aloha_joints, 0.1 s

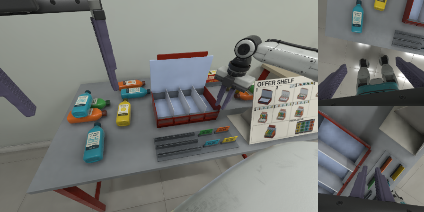R joints 110 90 -108 102 90 -92 95, 370 -510 153, 1 -1 -100, -99 -12 -1, 20. L joints 126 10 -85 82 125 -105 78, 373 0 412, 0 0 -100, 0 -100 0, 128. Torso joints 355. Base. Head -30 43. Camera 142 -41 549, 63 -37 -68, -50 -87 0
[2.202, 0.180, -1.480, 1.435, 2.178, -1.829, 1.365, 1.00, 1.924, 1.567, -1.886, 1.776, 1.573, -1.602, 1.656, 0.16, 0.355, 0.000, 0.000, 0.000, -0.524, 0.752]

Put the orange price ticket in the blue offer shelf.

[2.203, 0.180, -1.480, 1.436, 2.178, -1.829, 1.366, 1.00, 1.924, 1.633, -1.866, 1.830, 1.569, -1.626, 1.797, 0.16, 0.355, 0.000, 0.000, 0.000, -0.525, 0.752]
